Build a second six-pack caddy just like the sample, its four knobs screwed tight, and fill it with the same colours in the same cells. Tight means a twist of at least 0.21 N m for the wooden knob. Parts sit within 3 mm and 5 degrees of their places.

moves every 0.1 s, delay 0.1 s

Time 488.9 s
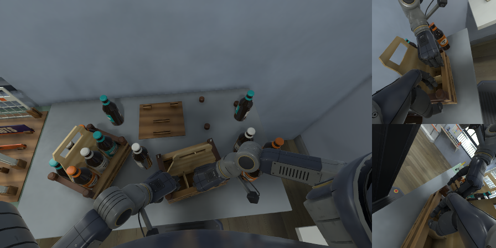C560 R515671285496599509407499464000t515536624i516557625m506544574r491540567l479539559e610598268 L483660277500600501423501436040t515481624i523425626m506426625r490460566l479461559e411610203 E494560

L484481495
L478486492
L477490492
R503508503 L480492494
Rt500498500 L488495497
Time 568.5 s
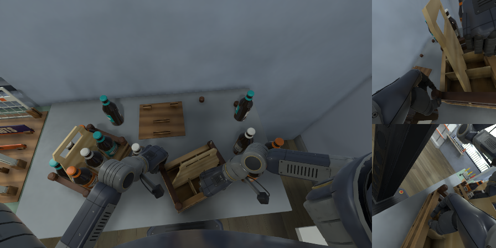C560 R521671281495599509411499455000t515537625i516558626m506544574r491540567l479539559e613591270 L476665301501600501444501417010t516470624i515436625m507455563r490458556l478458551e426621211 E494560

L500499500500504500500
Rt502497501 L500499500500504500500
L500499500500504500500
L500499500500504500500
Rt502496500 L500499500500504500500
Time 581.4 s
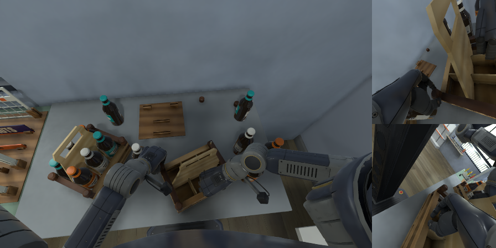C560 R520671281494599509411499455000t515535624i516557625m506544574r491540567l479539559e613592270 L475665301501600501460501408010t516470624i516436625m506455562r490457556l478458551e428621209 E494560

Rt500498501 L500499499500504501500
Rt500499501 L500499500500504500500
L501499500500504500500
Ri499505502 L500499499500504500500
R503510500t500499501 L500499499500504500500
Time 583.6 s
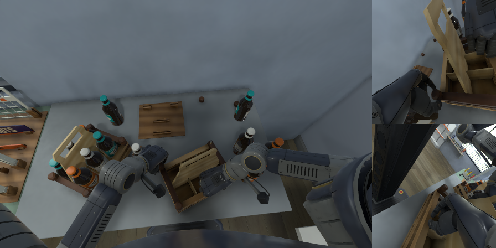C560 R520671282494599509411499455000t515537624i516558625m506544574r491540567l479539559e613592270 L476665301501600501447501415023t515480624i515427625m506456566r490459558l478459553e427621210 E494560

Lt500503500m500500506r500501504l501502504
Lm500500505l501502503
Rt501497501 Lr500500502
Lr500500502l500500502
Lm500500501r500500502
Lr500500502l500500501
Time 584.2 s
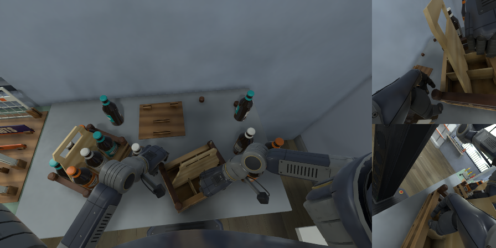C560 R521671282495599509411499455000t515537624i516558625m506544574r491540567l479539559e613592270 L475665301501600501447501415027t515483624i515424625m506457573r490460563l479461558e427621210 E494560

Lr500500502l500500501
Ri499503502
Lr500500501
hold
Ri499505501
hold
Ri499506500
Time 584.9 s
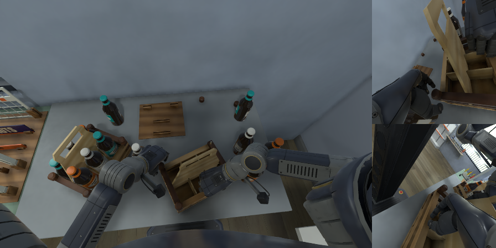C560 R520671281494599509411499455000t515536625i516556626m506544574r491540567l479539559e613592270 L476665301501600501447501415027t515483624i515424625m506457574r490460566l479461559e427621210 E494560

Rt501499500
hold
hold
Rt501498501
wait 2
L500500499500503500500
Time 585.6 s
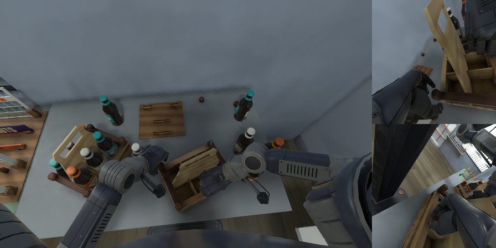C560 R521671282495599509411499455000t515537624i516558625m506544574r491540567l479539559e613592270 L475665301501600501447501415027t515483624i515424625m506457574r490460566l479461559e427621210 E494560

L500500499500506500500
L500500500500507500500
Rt501497501 L500500500500507500500
L500500500500506500500
Ri499503502 L500500500500506500500
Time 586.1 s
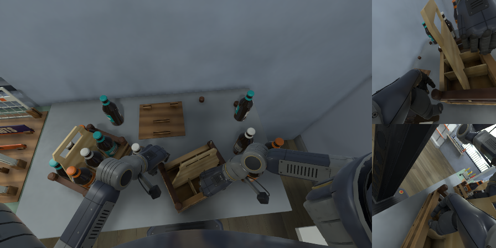C560 R521671282495599509411499455000t515537624i516558625m506544574r491540567l479539559e613591270 L476665301501600501438501421027t515483624i515424625m506457574r490460566l479461559e427622211 E494560

L500500500500507500500
Ri499503501 L500500500500507500500
L500500500500507500500
L500500500500506500500
L500500499500506500500
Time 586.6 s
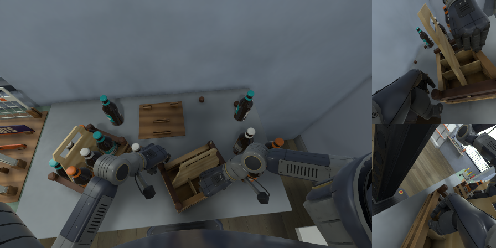C560 R520671281494599509411499455000t515536624i516557626m506544574r491540567l479539559e613592270 L476665301501600501428501431027t515483624i515424625m506457574r490460566l479461559e427623214 E494560

L500500499500506500500
L500500500500504500500
hold
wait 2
Lt500495500i500505500
hold
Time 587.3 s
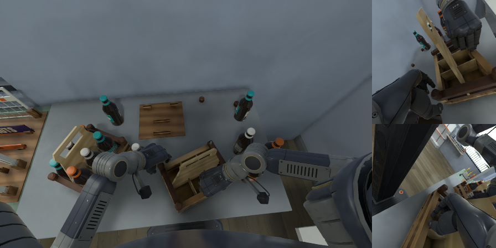C560 R520671281494599509411499455000t515536624i516557626m506544574r491540567l479539559e613592270 L476665301501600501424501435027t515483624i515424625m506457574r490460566l479461559e427623215 E494560

Lt500495500i500505500
Lt500496500i500505500
Lt500496500i500505500
Lt500496500i500505500
Lt500496500i500506500
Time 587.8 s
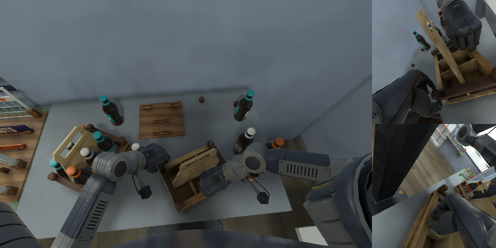C560 R520671281494599509411499455000t515536624i516557626m506544574r491540567l479539559e613592270 L476665301501600501424501435016t515476624i515432626m506457574r490460566l479461559e427623215 E494560

Lt500496500i500501500
Lt500496500
Lt501487496i502516495m500500499r500500499
Lt503473490i505530488m500500497r500500497l501499498
Lt504463483i507540480
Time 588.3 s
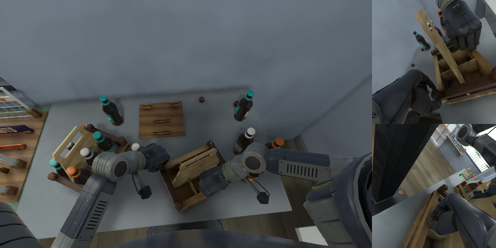C560 R520671281494599509411499455000t515536624i516557626m506544574r491540567l479539559e613592270 L476665301501600501424501435011t516471624i515435625m506457573r490460564l479461559e427623215 E494560

Li508538481m500500497r500500497l501500497
Lt503467486i507535483m500500497r500500497l500500498
Lt502475491i505528489m500500497l500500498
Lt501483494i503520493m500500497r500500497l500500498
Lt501484495i503519494m500500497l500499498
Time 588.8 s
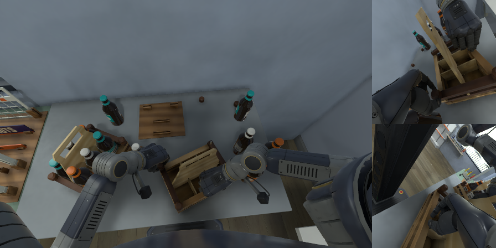C560 R520671281494599509411499455000t515536624i516557626m506544574r491540567l479539559e613592270 L476665301501600501424501435010t516471624i515435625m507457568r491460560l479461555e427623215 E494560

Lm500500497r500499497l500499498
Lm500500497l500499498
hold
Lm500499498r499499499l500499498
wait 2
Lm500499499r500499499
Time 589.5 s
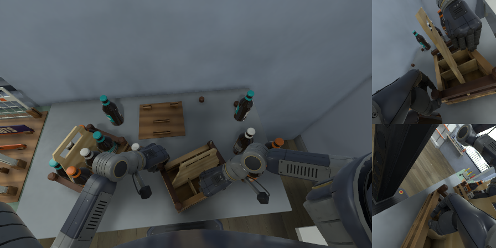C560 R520671281494599509411499455000t515536624i516557626m506544574r491540567l479539559e613592270 L476665301501600501424501435012t516471624i515435625m507455562r490458556l478459551e427623215 E494560

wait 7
Rt501497500
Ri500504500
hold
hold
Rt501498501
hold
R503509500i499502502
L500500500500501500500
L500500500500502500500
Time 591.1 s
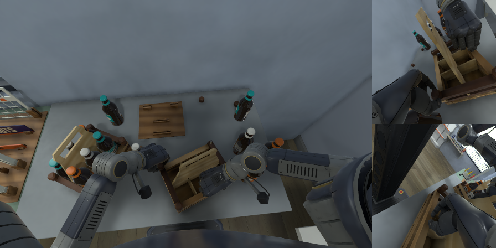C560 R520671281494599509411499455000t515536624i516558625m506544574r491540567l479539559e613592270 L476665301501600501424501435012t516472624i515435625m507455562r490458556l478459551e427623215 E494560

Rt501499501 L500499499500503500500
L500499499500504500500
L500500500500504500500t501482494i504522492r500499500
Rt501499501 L500500500500504500500t500483495i503520493r500499499
L500499499500504500500i503519494
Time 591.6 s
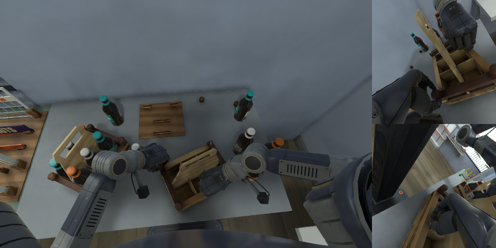C560 R520671281494599509411499455000t515536624i516557626m506544574r491540567l479539559e613591270 L476665301501600501420501439012t517472624i515436625m507455562r490458556l478459551e428624216 E494560

Ri499504501 L500499499500504500500
R503509500 L500500499500504500500t500482494i504521493
L500500499500504500500t500483495i503519494
L500499499500504501500
L500499499500504501500
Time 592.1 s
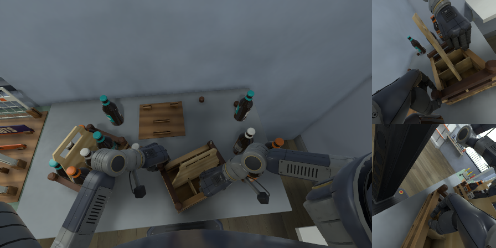C560 R521671281494599509411499455000t515537625i516557626m506544574r491540567l479539559e613591270 L476665301501600501416501446011t516472624i515436626m507455562r490457556l478459551e429625217 E494560

Ri500504500 L500500500500504500500
L500500500499504500500
L500499499500504500500
L500500499500504500500
Rt501496500 L500500499500504500500
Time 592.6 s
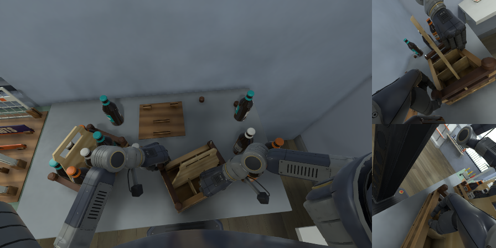C560 R521671281495599509411500455000t515538624i516559625m506544574r491540567l479539559e613591270 L476665301500600501412501452012t516472624i515436626m507455562r490457556l478459551e430625219 E494560

Ri499501501 L500499499500504500500
L500499499500503500500
L500500500500503500500
L500500500500504500500
L500499499500504500500
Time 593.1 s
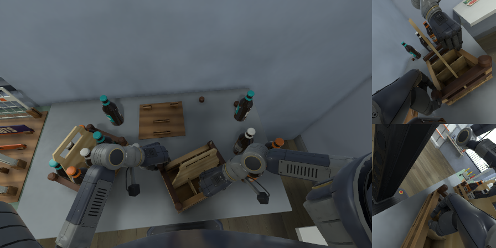C560 R520671281494599509411499455000t515535624i516557625m506544574r491540567l479539559e613592270 L476665301501600501409501459011t516472624i515436626m507455562r490457556l478459551e431626221 E494560

L500499499500504500500
L500500499500504500500
R503510500 L500500499500504501500
Rt501499501 L500499499500504501500
Ri499504501 L500499499500504500500
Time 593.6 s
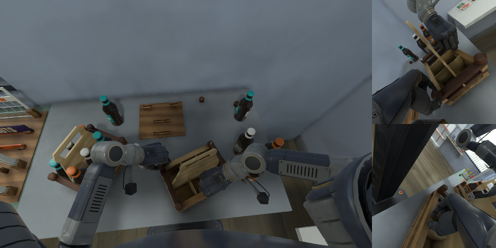C560 R520671281494599509411499455000t515535624i516556625m506544574r491540567l479539559e613592270 L476665301500600501406501466011t516472624i515436626m507455562r490457556l478459551e433627222 E494560

R504509501
Ri499504501 L500500500499501500500
Rt501499501
hold
hold
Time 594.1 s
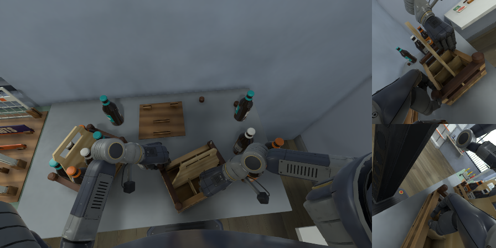C560 R521671281494599509411499455000t515537625i516558626m506544574r491540567l479539559e613591270 L476665301500600500405500469011t516472624i515436626m507455562r490457556l478459551e433627223 E494560

Lt500491498i502510498
Lt500499500i500500501
Lt500501500i500499500
Rt502497501 Lt500502500i500498500
Lt500504500i500497499
Lt500508500i500491499m500501503r500501502l500501501
Lt499509500i500490499m500501506r500502506l500502505
Rt502497500 Lt499505500i500493500r500501504
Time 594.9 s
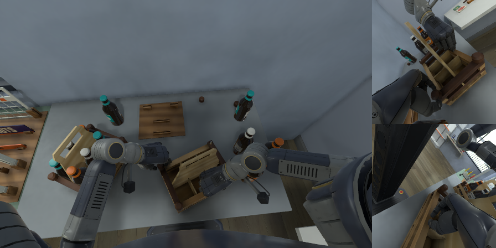C560 R521671281495599509411499455000t515537625i516558626m506544574r491540567l479539559e613591271 L476665301500600500405500469022t516479624i515428625m507456564r490458557l478459551e433627223 E494560

Lm500500506r500503504
Lm500500506r500501505l500500502
Ri500503501
Lm500500503l501500502
Rt501498501 Lr500500502
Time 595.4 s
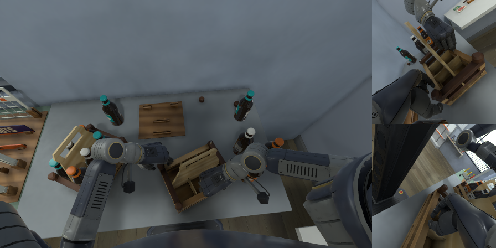C560 R520671281494599509411499455000t515536624i516557625m506544574r491540567l479539559e613592270 L476665301500600500405500469027t515482624i515424625m507456573r490460565l478461557e434627223 E494560

Lr500500501l500500502
Ll500500502
hold
Rt501498501
hold
Ri499504501
hold
hold
Ri499503501
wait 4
L500499499500493500500
L500499499500487500500
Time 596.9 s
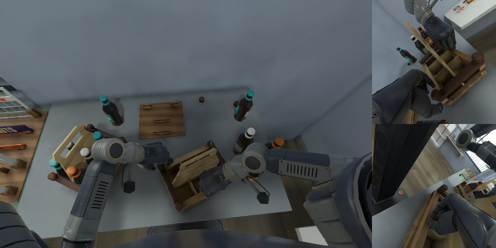C560 R520671281494599509411499455000t515536624i516557626m506544574r491540567l479539559e613591270 L476665301500600500405500469027t515482624i515424625m507456574r490460566l479461559e433627223 E494560

Ri499504500 L499500499501484500500
L499500500501484500500
L500500500500484500500
L500500500500484500500
L499500500500484500500
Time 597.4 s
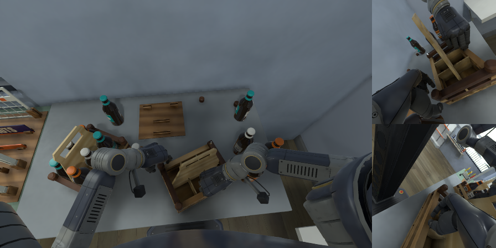C560 R521671282495599509411499455000t515537624i516559625m506544574r491540567l479539559e613591271 L476665301500600501419500441027t515482624i515424625m507456574r490460566l479461559e428624216 E494560

R502509500t501496501i499502501 L500500500500484500500
L500501499500483500500
Ri499501501 L500500499500484500500
L499500500500484500500
L500500500500485500500
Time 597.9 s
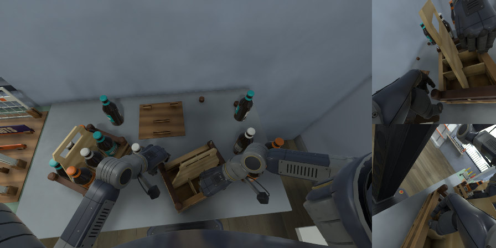C560 R520671282495599509411499455000t515536624i516558625m506544574r491540567l479539559e613592271 L476665301500600500439500421027t515482624i515424625m507456574r490460566l479461559e427622212 E494560

L500500500500491500500
hold
hold
L500500500500500500500
Lt500503501i501496501m499500505
Lt500512502i503486502m498495523
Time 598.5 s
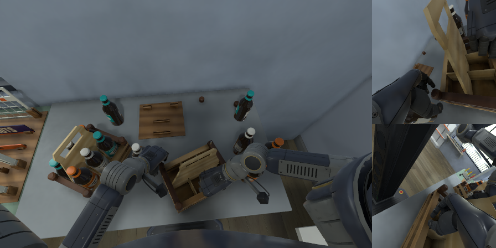C560 R520671281494599509411499455000t515536624i516557625m506544574r491540567l479539559e613592271 L475665301500600500451500413028t515482624i515424626m507456574r490460566l479461559e428621210 E494560

Lt500522500i505478500m498472544
Lt500525498i505478498m501449543
Ri499503501 Lt500518497i503486497m502449526
Li504493498m501461510
Lt500503499m500482500
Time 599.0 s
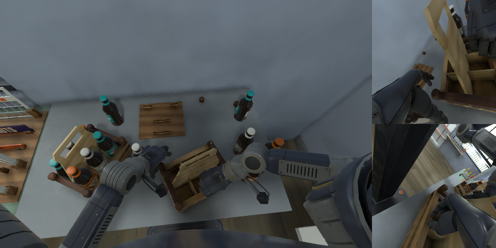C560 R520671282494599509411499455000t515536624i516557626m506544574r491540567l479539559e613592271 L475665301500600500451500413094t515510624i521396625m506406625r490460566l479461559e428621210 E494560

hold
hold
Ri499504501 Lt500494501i500501500m500503500
L500501500t500485501i500509500m500512500
Rt501498501 L500501500500501500500t500484501i500509499m500513500
L500501500t500487500i500506499m500513500
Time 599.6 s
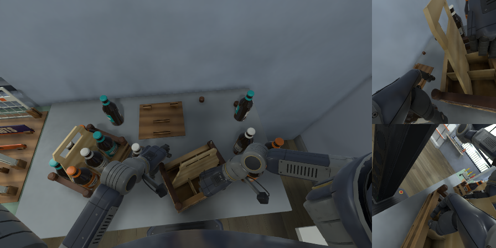C560 R520671281494599509411499455000t515536624i516557626m506544574r491540567l479539559e613592271 L475665301500600500451500413083t515502624i523405627m506402625r490460566l479461559e428621210 E494560

L500501500t500487500i500508499m500513500
Rt501498500 L500501500t500486500i500512500m500512500
L500501500t500488500i500511500m500512500
Lt500497500i500512500m500510500
Lt500498500i500505500m500505500
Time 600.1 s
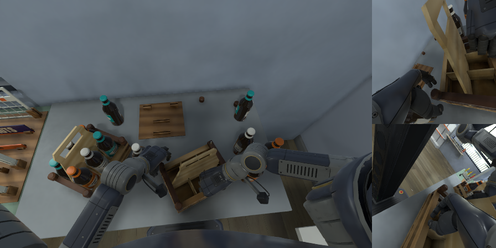C560 R520671281494599509411499455000t515536624i516557626m506544574r491540567l479539559e613592271 L476666301500600500450500413049t515483624i524419625m506420625r490460566l479461559e428621210 E494560

Ri499505501 Lt500498500i500505500m500503500
hold
Lt500497500i500503500m500502500
Rt501499501 Lt500499500
Ri499505501 Lt500496500i500505500m500504500
Lt500496500i500505500m500504500
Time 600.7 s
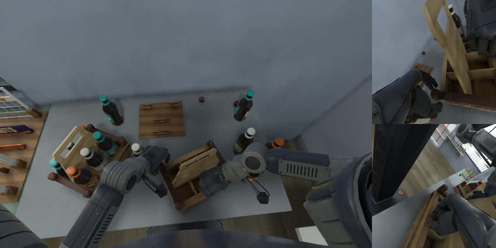C560 R520671281494599509411499455000t515536624i516557625m506544574r491540567l479539559e613592270 L476666301500600500450500413038t515480624i523427625m506427625r490460566l479461559e428621210 E494560

Rt501499501 Lt500495500i500505500m500504500
Lt500496500i500505500m500504500
Lt500495500i500505500m500504500
Lt500495500i500506500m500504500
Lt500495500i500501500m500504500
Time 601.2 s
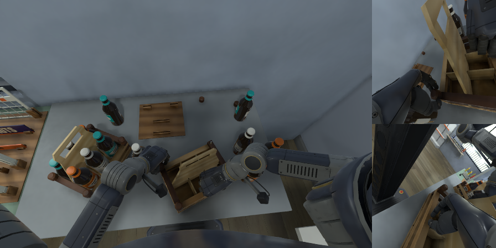C560 R521671282495599509411499455000t515537624i516558625m506544574r491540567l479539559e613592271 L476666301500600500450500413023t515473625i524435626m506435625r490460566l479461559e427621210 E494560

Rt501497501i499503501 Lt500501500m500504501
Lm500505500
Lt501487497i499509498m500504498r500500499l500500499
Lt502475492i498514496m500509495r500500497l500500497
Ri500503501 Lt502477493l501500497
Rt502496500 Lt502476491i498514495m500510495r500500497
Lt503476491r500500497l501499498
Lt503475491l500500498
